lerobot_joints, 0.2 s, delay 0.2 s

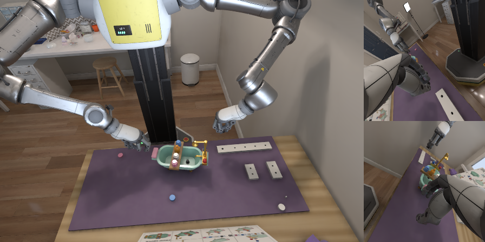R joints 64 46 -112 115 18 -23 47, 445 -35 121, -1 0 -100, 20 98 0, 57, tips 13 14 134, 26 87 136, 7 87 135, -11 44 71. L joints 28 80 -58 117 108 -47 -73, 415 344 157, 0 -2 -100, 11 99 -2, 7, tips 16 -37 135, 26 -60 135, 7 -60 136, -12 -46 60. Torso joints 895. Base. Camera 947 163 780, -69 1 -72, 6 100 -5
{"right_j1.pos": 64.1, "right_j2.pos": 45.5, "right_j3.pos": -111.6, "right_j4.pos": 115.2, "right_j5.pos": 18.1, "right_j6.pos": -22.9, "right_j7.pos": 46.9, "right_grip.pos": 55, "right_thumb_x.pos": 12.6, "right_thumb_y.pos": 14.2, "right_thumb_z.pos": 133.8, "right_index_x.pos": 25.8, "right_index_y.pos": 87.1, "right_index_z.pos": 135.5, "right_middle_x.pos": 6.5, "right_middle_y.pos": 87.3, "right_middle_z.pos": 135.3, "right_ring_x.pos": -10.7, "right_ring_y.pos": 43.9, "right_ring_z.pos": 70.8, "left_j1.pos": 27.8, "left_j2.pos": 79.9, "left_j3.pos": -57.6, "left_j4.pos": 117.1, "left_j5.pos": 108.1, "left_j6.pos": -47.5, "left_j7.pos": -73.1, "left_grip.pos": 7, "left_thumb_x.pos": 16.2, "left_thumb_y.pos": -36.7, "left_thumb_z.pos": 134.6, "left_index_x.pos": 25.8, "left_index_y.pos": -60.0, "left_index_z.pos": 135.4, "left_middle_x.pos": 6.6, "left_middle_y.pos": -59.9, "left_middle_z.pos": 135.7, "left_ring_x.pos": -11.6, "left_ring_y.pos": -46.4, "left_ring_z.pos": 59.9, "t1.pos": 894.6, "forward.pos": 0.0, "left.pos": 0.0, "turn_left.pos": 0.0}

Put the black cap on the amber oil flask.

{"right_j1.pos": 64.1, "right_j2.pos": 45.5, "right_j3.pos": -111.6, "right_j4.pos": 115.1, "right_j5.pos": 18.0, "right_j6.pos": -22.9, "right_j7.pos": 46.9, "right_grip.pos": 55, "right_thumb_x.pos": 12.5, "right_thumb_y.pos": 14.3, "right_thumb_z.pos": 133.8, "right_index_x.pos": 25.8, "right_index_y.pos": 87.3, "right_index_z.pos": 135.5, "right_middle_x.pos": 6.5, "right_middle_y.pos": 87.3, "right_middle_z.pos": 135.3, "right_ring_x.pos": -10.7, "right_ring_y.pos": 43.7, "right_ring_z.pos": 70.2, "left_j1.pos": 35.2, "left_j2.pos": 74.1, "left_j3.pos": -61.2, "left_j4.pos": 123.9, "left_j5.pos": 96.3, "left_j6.pos": -45.5, "left_j7.pos": -51.8, "left_grip.pos": 0, "left_thumb_x.pos": 16.3, "left_thumb_y.pos": -47.9, "left_thumb_z.pos": 131.5, "left_index_x.pos": 24.8, "left_index_y.pos": -55.3, "left_index_z.pos": 133.7, "left_middle_x.pos": 6.1, "left_middle_y.pos": -53.8, "left_middle_z.pos": 132.6, "left_ring_x.pos": -11.6, "left_ring_y.pos": -46.0, "left_ring_z.pos": 60.4, "t1.pos": 895.1, "forward.pos": 0.1, "left.pos": 0.0, "turn_left.pos": 0.0}
